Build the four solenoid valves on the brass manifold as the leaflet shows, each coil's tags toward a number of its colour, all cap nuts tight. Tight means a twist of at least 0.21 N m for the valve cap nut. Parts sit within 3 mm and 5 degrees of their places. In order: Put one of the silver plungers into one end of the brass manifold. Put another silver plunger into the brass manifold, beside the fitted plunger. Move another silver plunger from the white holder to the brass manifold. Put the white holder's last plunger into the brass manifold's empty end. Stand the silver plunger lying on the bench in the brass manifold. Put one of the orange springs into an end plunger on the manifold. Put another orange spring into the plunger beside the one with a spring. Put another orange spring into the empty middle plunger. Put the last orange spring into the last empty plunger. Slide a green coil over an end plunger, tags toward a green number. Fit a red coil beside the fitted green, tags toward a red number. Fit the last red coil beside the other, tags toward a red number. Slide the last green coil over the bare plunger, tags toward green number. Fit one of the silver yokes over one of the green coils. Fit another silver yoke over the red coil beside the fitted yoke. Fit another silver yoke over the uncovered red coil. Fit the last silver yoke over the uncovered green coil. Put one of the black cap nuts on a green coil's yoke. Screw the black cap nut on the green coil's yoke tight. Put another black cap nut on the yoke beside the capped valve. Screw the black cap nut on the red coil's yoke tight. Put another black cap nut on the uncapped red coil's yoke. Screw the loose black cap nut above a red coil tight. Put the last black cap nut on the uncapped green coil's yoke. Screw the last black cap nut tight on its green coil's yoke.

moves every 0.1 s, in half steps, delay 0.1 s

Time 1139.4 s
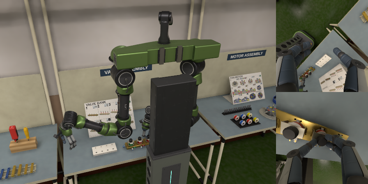C529 R518807617513598511572483567020t500480646i512516647m488517647e588728569 L388746522500600500421500561060t500539645i512462646m488462647e475728539

R500498500502546501500t500521491i500484494m500483493
R500498500502544501500t500523490i500482493m500481492
R503498500500536500500t500523489i500482492m500478491
R502498497500526500500
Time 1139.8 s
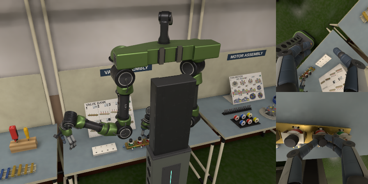C529 R518807618516598507589483543017t500482644i512514646m488518647e589728568 L388746522500600500421500561060t500539645i512462646m488462647e475728539

R502498497500520500500
R502498497500518500500t500522490i500484493m500477490
R502498497500496500500
hold
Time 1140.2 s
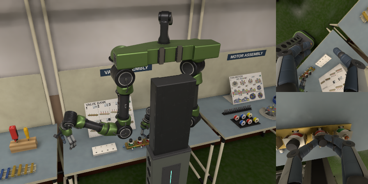C529 R518807618517598505593483533017t500482644i512514646m488518647e590728567 L388746522500600499421500561060t500539645i512462646m488462647e475728539

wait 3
Rt500515495i500489496m500484494
Rt500503499i500497499m500496499
Rt500499500i500501500m500501500
Rt500498500i500502500m500502500
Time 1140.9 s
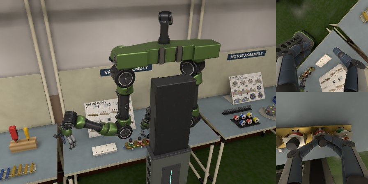C529 R518807618516598506591483537020t500481644i512516647m488519647e589728567 L388746522500600500421500561060t500539645i512462646m488462647e475728539

Rt500497500i500503500m500503500
Rt500495500i500506500m500506500
R503500500t500490500i500512499m500508499
Rt500493500i500512499
Rt500496501i500507500m500503499
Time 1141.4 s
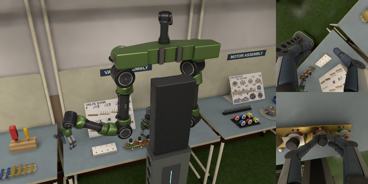C529 R518807617516598506591483537031t500475645i512522646m488525647e589728567 L388746522500600500421500561060t500539645i512462646m488462647e475728539

Ri500502501m500501500
R501498498
R501492498i500499500
R501484498
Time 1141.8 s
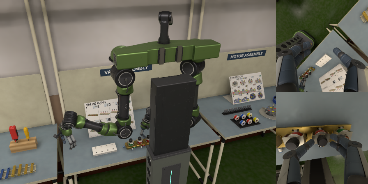C529 R518807618516598506591483537041t500471645i512529647m488528647e589728567 L388746522500600500421500561060t500539645i512462646m488462647e475728539

R503478500
R510474507
R527468527500500503500
R552468552499498504500
